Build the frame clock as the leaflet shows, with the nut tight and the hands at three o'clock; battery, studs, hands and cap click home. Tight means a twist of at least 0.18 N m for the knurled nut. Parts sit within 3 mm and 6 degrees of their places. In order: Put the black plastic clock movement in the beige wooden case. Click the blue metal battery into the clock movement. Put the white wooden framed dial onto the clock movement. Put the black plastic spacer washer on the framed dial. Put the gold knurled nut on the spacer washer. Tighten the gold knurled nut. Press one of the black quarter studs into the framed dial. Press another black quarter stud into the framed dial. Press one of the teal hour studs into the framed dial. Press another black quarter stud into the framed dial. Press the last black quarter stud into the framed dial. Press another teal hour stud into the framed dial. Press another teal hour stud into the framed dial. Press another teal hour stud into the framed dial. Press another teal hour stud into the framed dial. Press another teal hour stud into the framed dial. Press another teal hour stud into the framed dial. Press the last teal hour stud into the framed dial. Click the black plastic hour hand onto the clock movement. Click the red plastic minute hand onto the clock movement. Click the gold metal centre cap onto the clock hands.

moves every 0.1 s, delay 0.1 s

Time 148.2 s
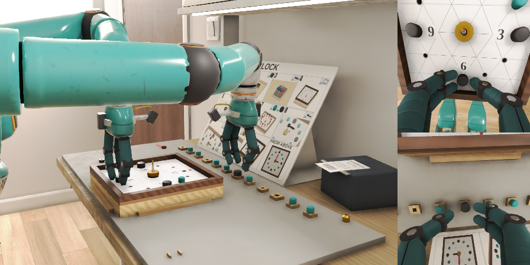C512 R521568483497600506454493589031t500475646i512523646m488523647e493512410 L457567458497600506547507412019t500518645i512482647m488482647e432492522

Lt500503501
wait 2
L500500500
Lm500501500
L500500500t500501500
L500499500
L500496500501500501500t500499500
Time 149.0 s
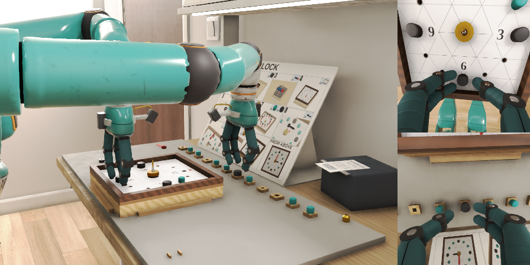C512 R521568483497600506454493589031t500475646i512523646m488523647e493512410 L457567458497600506547507412025t500523646i512481646m488481646e432492522

L500491500503500502500t500498500
L500489500503500502500t500497500
L500492502502500501500
L497496506502500501500
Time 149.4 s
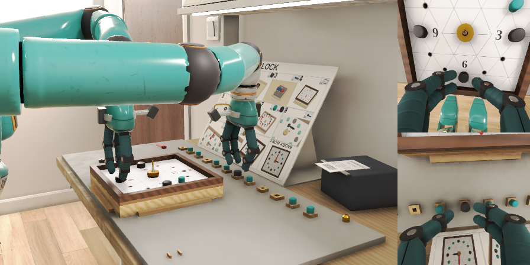C512 R521568483497600506454493589031t500475646i512523646m488523647e493512410 L456563458495599509547510412023t500521646i512481646m488481646e433490521

L494498512503500501500
R499502500t500502500i500499500m500499500 L494500513
R498507501t500505499i500497499m500496499 L496503508
R498511501t500501500i500499500m500499500 L498505503
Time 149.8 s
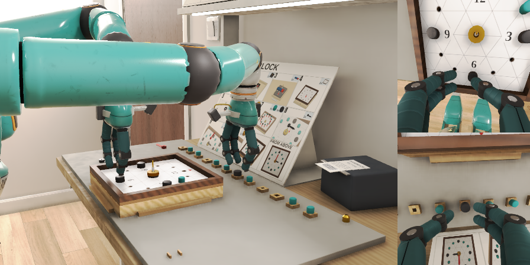C512 R521568483497600507454493589030t500476646i512523646m488523647e493512410 L455562462494599512547514413022t500520646i512481646m488481646e431489523

R499513501t500504499i500497499m500496499 L500506501
R500510500t500502500i500498500m500497500 L500505500
R500507500t500504500i500496500m500496500 L500506501
Rt500504501i500497501m500496501
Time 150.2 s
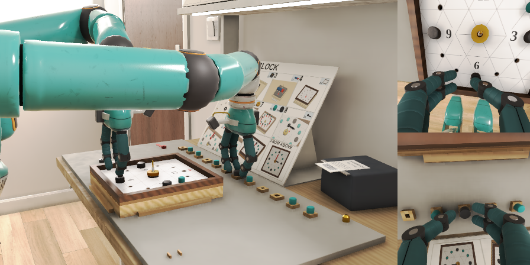C512 R520573483497600506454493589025t500479645i512521646m488521646e493515411 L454564462494599512546513412021t500519645i512481646m488481646e431490523

Rt500504501i500497501m500496501 L499506502501500501500t500502501
Rt500504500i500496500m500495500 L499502502t500503501
Rt500506500i500495500m500494500 L499496502
Rt500506500i500495500m500494500 L502490505t500506501i500498500m500497500
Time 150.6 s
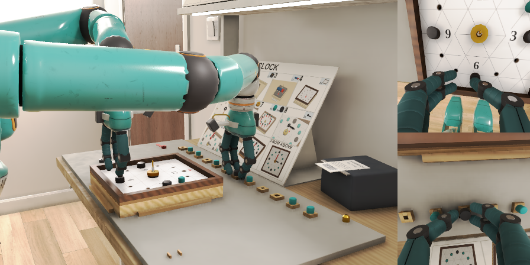C512 R520574483497600506454493589016t500484646i512517647m488516647e493515411 L454564462494599512546513412021t500519645i512481646m488481646e431490523

Rt500501500i500495500m500494500 L505486510t500504500
R500501500i500498500m500498499 L511489522500500500500t500502500
Rt500505498i500498499m500495498 L519495537499500500500t500499500
R500499500t500510496i500497498m500494497 L525499548498500499500e479502525
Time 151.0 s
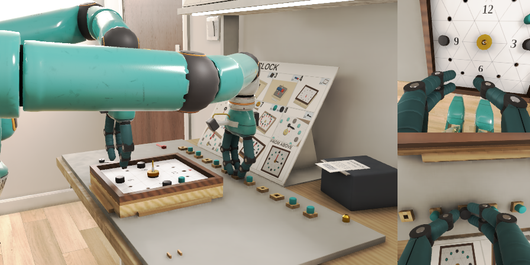C512 R520573483497600507454493589011t500485646i512513647m488514648e493515411 L456559467494599512546514412028t500524645i512479646m488479646e428488527

R500494499t500512496i500495498m500492497 L527500554e478501524
R497484499i500494498 L528500555499500499500
R491473497t500509496i500494498m500491497 L528500555499500499500
R479469494 L528500556499500499500
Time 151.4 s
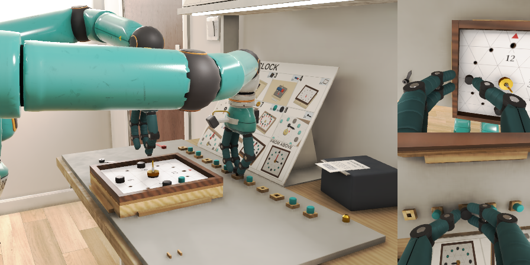C512 R520571483497600506454493589009t500488646i512514647m488513647e494514410 L468559490494599510546511412027t500522646i512479646m488478646e419489537

R463475488e510488478 L528501556499500499500
R451485484 L528500555
R446495482 L528500555499500499500
R452505484 L527507553499500498500
